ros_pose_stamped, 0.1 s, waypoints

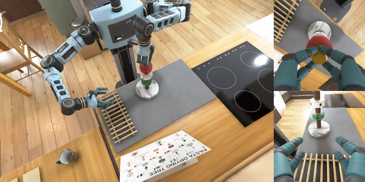R 458 -280 220, -9 86 -50, 100 8 -4, 68, tips 19 -42 131, 19 42 131, -19 42 131, -19 -42 131. L 426 -9 336, 0 0 -100, -61 79 0, 3, tips 20 8 128, 19 -11 129, -19 -13 130, -19 14 130. Base. Camera 886 -229 939, -46 14 -88, 44 89 -9
right_pose: {position: {x: 0.4578, y: -0.2802, z: 0.2198}, orientation: {x: -0.594, y: -0.629, z: -0.327, w: 0.380}}
right_gripper: {position: 0.0685}
right_thumb: {thumb_x: 0.0186, thumb_y: -0.0422, thumb_z: 0.1311}
right_index: {index_x: 0.0186, index_y: 0.0424, index_z: 0.1313}
right_middle: {middle_x: -0.0186, middle_y: 0.0423, middle_z: 0.1310}
right_ring: {ring_x: -0.0186, ring_y: -0.0422, ring_z: 0.1313}
left_pose: {position: {x: 0.4259, y: -0.0088, z: 0.3362}, orientation: {x: -0.324, y: 0.946, z: 0.000, w: 0.001}}
left_gripper: {position: 0.0028}
left_thumb: {thumb_x: 0.0198, thumb_y: 0.0085, thumb_z: 0.1284}
left_index: {index_x: 0.0186, index_y: -0.0105, index_z: 0.1288}
left_middle: {middle_x: -0.0186, middle_y: -0.0130, middle_z: 0.1299}
left_ring: {ring_x: -0.0186, ring_y: 0.0136, ring_z: 0.1302}
base: {forward: 0.0000, left: 0.0000, turn_left: 0.000}

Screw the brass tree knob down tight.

right_pose: {position: {x: 0.4576, y: -0.2795, z: 0.2202}, orientation: {x: -0.594, y: -0.629, z: -0.327, w: 0.380}}
right_gripper: {position: 0.0681}
right_thumb: {thumb_x: 0.0186, thumb_y: -0.0423, thumb_z: 0.1314}
right_index: {index_x: 0.0186, index_y: 0.0422, index_z: 0.1313}
right_middle: {middle_x: -0.0186, middle_y: 0.0419, middle_z: 0.1315}
right_ring: {ring_x: -0.0186, ring_y: -0.0420, ring_z: 0.1313}
left_pose: {position: {x: 0.4267, y: -0.0087, z: 0.3365}, orientation: {x: -0.280, y: 0.960, z: 0.000, w: 0.000}}
left_gripper: {position: 0.0000}
left_thumb: {thumb_x: 0.0186, thumb_y: 0.0016, thumb_z: 0.1254}
left_index: {index_x: 0.0186, index_y: 0.0034, index_z: 0.1218}
left_middle: {middle_x: -0.0186, middle_y: 0.0048, middle_z: 0.1220}
left_ring: {ring_x: -0.0186, ring_y: -0.0063, ring_z: 0.1213}
base: {forward: 0.0000, left: 0.0001, turn_left: 0.000}
